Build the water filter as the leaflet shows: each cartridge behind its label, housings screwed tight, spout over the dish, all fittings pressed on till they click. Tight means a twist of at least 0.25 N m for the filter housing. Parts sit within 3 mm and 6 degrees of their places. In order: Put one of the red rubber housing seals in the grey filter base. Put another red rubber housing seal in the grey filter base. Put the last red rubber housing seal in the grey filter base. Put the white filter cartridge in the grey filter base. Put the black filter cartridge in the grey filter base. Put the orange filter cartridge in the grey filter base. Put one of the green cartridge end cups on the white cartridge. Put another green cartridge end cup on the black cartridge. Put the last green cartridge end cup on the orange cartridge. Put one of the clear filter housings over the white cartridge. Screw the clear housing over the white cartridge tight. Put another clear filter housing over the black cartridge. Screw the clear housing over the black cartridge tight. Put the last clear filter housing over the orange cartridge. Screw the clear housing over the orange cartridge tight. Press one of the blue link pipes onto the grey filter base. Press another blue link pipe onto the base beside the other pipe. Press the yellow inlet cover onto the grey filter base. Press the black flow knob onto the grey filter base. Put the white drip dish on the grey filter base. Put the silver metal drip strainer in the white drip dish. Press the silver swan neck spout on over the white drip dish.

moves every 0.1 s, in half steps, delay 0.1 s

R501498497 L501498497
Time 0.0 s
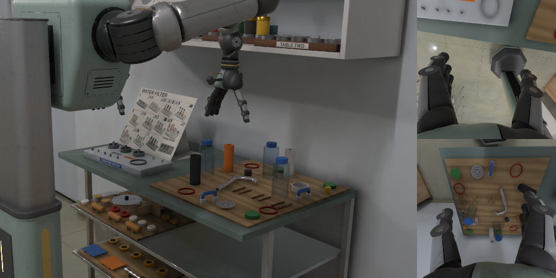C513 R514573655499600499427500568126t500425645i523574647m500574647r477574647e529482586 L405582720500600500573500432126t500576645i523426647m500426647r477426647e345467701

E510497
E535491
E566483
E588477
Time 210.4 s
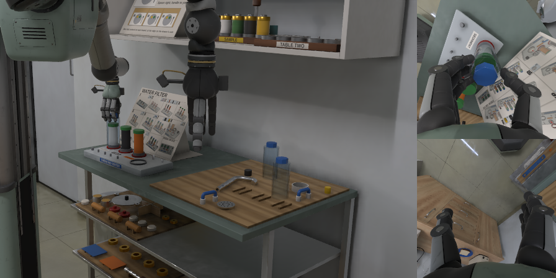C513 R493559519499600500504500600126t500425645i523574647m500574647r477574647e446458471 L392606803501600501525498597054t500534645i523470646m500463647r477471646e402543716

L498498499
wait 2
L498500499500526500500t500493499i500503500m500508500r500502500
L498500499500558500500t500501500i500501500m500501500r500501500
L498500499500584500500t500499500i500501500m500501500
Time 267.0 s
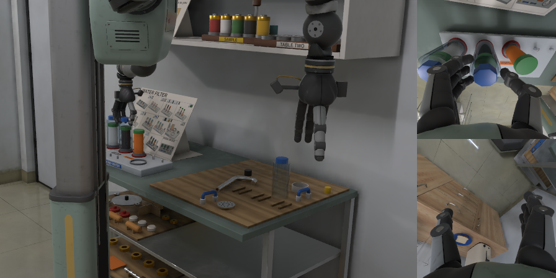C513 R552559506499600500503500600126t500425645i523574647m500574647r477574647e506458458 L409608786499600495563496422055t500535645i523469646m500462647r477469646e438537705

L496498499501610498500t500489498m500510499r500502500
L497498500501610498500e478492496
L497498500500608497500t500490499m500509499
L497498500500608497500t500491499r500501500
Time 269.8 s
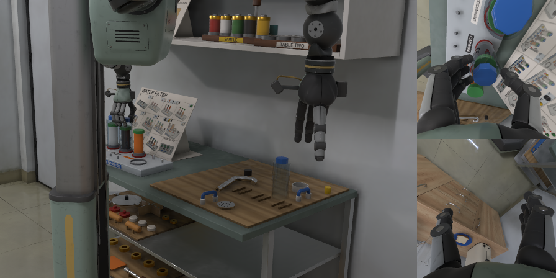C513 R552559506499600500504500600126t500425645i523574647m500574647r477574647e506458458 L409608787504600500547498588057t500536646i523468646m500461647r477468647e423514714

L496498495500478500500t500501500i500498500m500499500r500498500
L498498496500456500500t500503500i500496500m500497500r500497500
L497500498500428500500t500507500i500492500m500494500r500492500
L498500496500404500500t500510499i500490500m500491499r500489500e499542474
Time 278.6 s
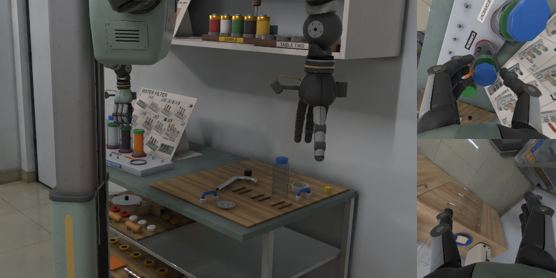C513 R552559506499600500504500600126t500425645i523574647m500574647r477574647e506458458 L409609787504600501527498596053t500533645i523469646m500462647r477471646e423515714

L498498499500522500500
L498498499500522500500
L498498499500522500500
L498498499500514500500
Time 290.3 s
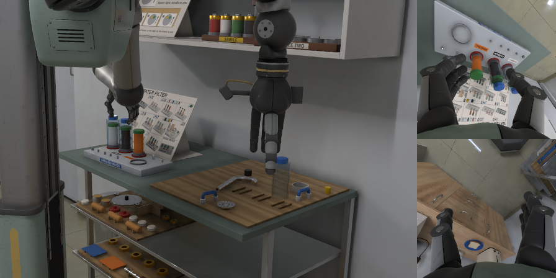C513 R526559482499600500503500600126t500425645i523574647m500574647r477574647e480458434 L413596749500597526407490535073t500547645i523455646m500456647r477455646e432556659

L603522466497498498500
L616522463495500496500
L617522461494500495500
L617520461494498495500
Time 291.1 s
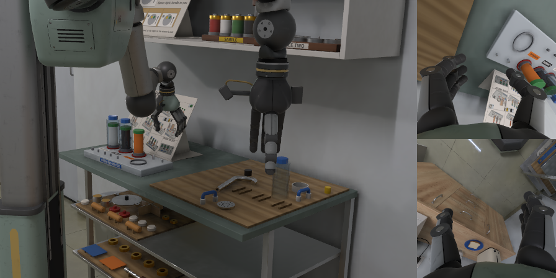C513 R526559482499600500503500600126t500425645i523574647m500574647r477574647e480458434 L463604733503598518406497534073t500547645i523455646m500456647r477455646e445562643

L617508451490498497500
L616504449490498497500
L612502445490498497500
L615498440491498499500
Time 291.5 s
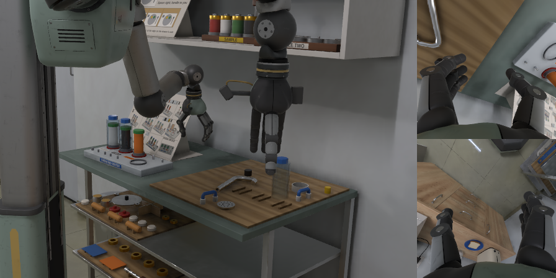C513 R526559482499600500503500600126t500425645i523574647m500574647r477574647e480458434 L489606721504599510406500533073t500547645i523455646m500456647r477455646e452561640

L612494438491498499500
L607492437493498500500e544488495
L608490433493498500500
L606486429494496501500
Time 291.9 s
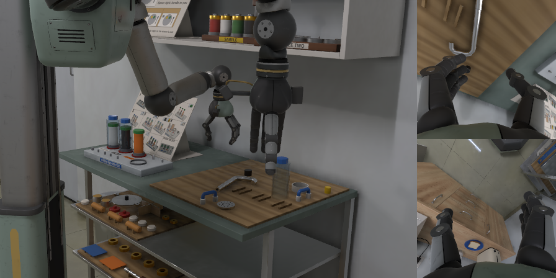C513 R526559482499600500503500600126t500425645i523574647m500574647r477574647e480458434 L514605707503600504405502531073t500547645i523455646m500456647r477455646e460560638

L602484428494496501500
L602482424494496501500
L599480421497496500500
L596482419497496500500
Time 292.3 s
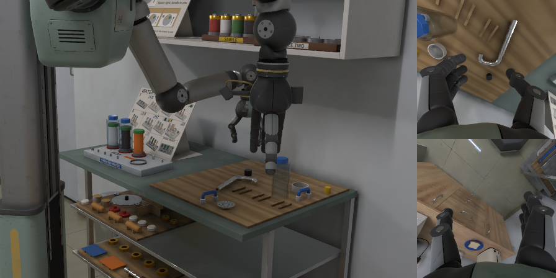C513 R526559482499600500503500600126t500425645i523574647m500574647r477574647e479458434 L537602691501600501404501528073t500547645i523455646m500456647r477455646e469556637

L591486423497496500500
L581490430500496500500
L566498439500496500500
L547510452498496499500
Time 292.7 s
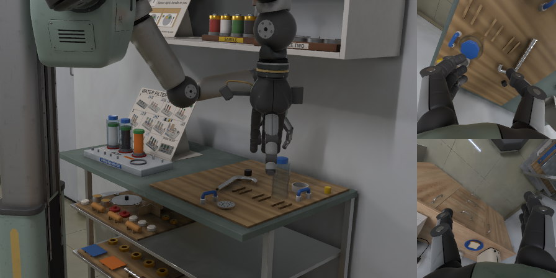C513 R526559482499600500503500600126t500425645i523574647m500574647r477574647e479458434 L556600675499600501403499525073t500547645i523455646m500456647r477455646e477552636

L529516467
L513512485
L502502497
hold
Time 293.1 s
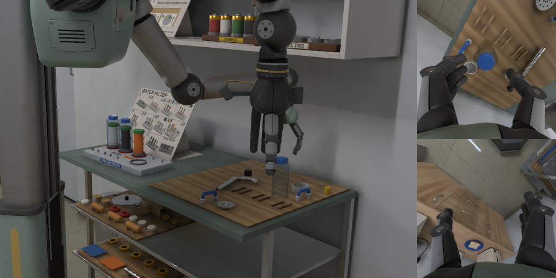C513 R526559482499600500503500600126t500425645i523574647m500574647r477574647e479458434 L562603669500600500403500523073t500547645i523455646m500456647r477455646e480550637

L497498500500500500500
hold
hold
hold
hold
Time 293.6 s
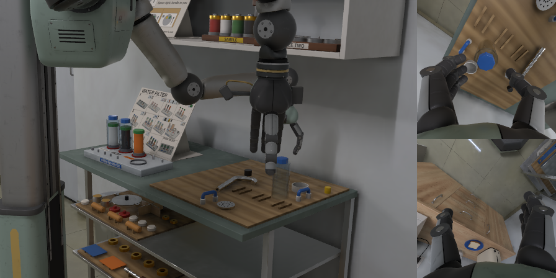C513 R526559482499600500503500600126t500425645i523574647m500574647r477574647e479458434 L562602669500600500403500523073t500547645i523455646m500456647r477455646e480550637

hold
hold
L497498500
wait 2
L494514501
L493532500
L494540498
L498538499
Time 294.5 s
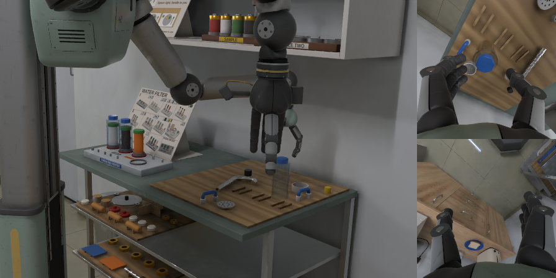C513 R526559482499600500503500600126t500425645i523574647m500574647r477574647e479458434 L561606669499600500403499523073t500547645i523455646m500456647r477455646e479550638

L497536500
L497530500
L498516499
hold
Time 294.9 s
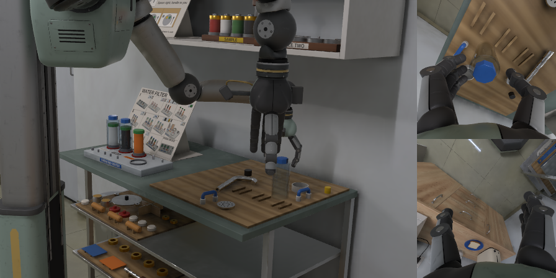C513 R526559482499600500503500600126t500425645i523574647m500574647r477574647e479458434 L561613669499600500403499523073t500547645i523455646m500456647r477455646e478550640

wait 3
L497498500
hold
hold
Lt500498500i500502500m500501500r500502500
Lt500494500i500505500m500505500r500506500
Lt500491500i500509500m500508500r500509500
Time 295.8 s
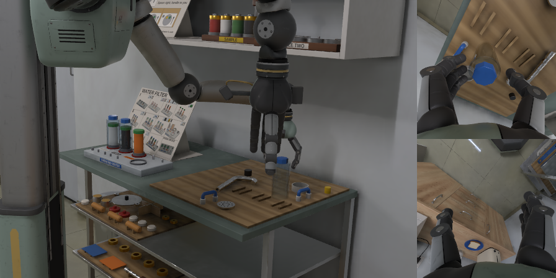C513 R526559482499600500503500600126t500425645i523574647m500574647r477574647e479458434 L561615669500600500403500523073t500546645i523456646m500456647r477456646e478550640

Lt500489500i500511500m500511500r500511500
Lt500488500i500512500m500512500r500512500
Lt500498500i500501500m500501500r500501500
Lt500495499i500501500m500502499r500501500
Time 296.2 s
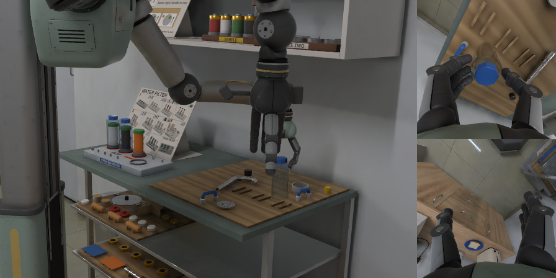C513 R526559482499600500503500600126t500425645i523574647m500574647r477574647e479458434 L561615669500600500403500523055t500537645i523468647m500464647r477468646e478550640

Lt500490498i500502499m500506498r500502499
Lt500486497i500505499m500510498r500505499
hold
Lt500486497i500508499m500515498r500506499
hold
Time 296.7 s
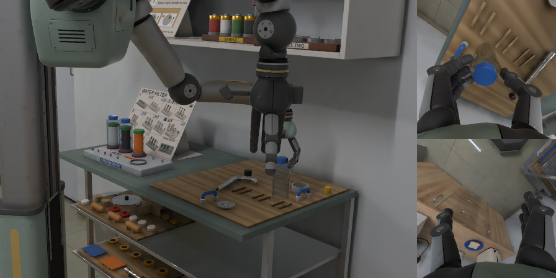C513 R526559482499600500503500600126t500425645i523574647m500574647r477574647e479458434 L561615669499600500403499523054t500534644i523469646m500463647r477470646e478550640

Lt500486497
L497494500m500515498
L496478502500496500500t500485497
L491462506498492499500
L477454518495478496500
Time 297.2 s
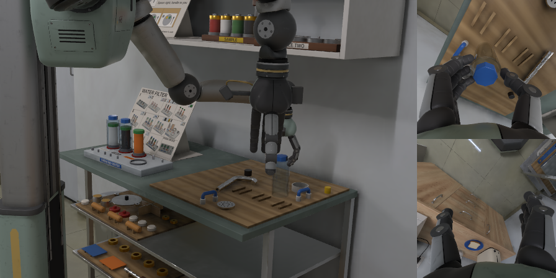C513 R526559482499600500503500600126t500425645i523574647m500574647r477574647e479458434 L561612669500600500402500521053t500534644i523469646m500463647r477471646e478551640

L458452534492462494500
L442458547490446493500
L430468556490432493500
L428478562491426496500
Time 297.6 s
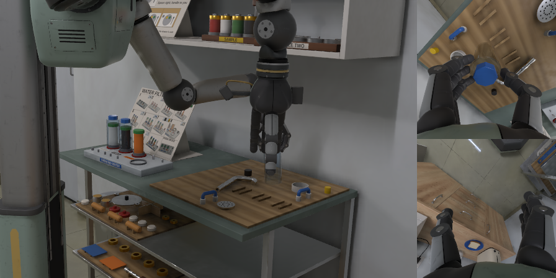C513 R526559482499600500503500600126t500425645i523574647m500574647r477574647e479458434 L552603677506600495401505489053t500534644i523469646m500463647r477471646e474554634

L428484562494426498500
L433488558496426499500
L432492559496424502500
L435492559498426503500
